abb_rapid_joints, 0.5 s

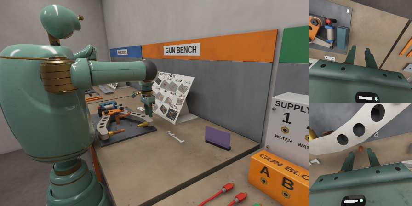R joints 95 1 -109 73 119 -85 96, 487 30 903, 0 0 -100, 0 100 0, 40. L joints 118 104 -91 131 151 -138 81, 273 450 1090, 1 0 -100, -1 100 0, 28. Torso joints 343. Base. Camera 68 -863 1287, 44 85 -30, 88 -48 -6
T_ROB_R: MoveAbsJ [94.8,1.0,-109.0,72.9,118.6,-85.0,96.1], vmax, fine, tool0;
T_ROB_R: g_MoveTo 39.9;
T_ROB_L: MoveAbsJ [118.2,104.3,-91.3,130.5,151.3,-137.9,80.5], vmax, fine, tool0;
T_ROB_L: g_MoveTo 27.8;
Set_torso [342.6];
Set_base [0.0,0.0,0.0];

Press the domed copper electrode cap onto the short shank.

T_ROB_R: MoveAbsJ [90.9,0.3,-109.5,69.5,115.1,-82.3,93.5], vmax, fine, tool0;
T_ROB_L: MoveAbsJ [118.1,104.2,-91.2,130.6,151.4,-138.0,80.7], vmax, fine, tool0;
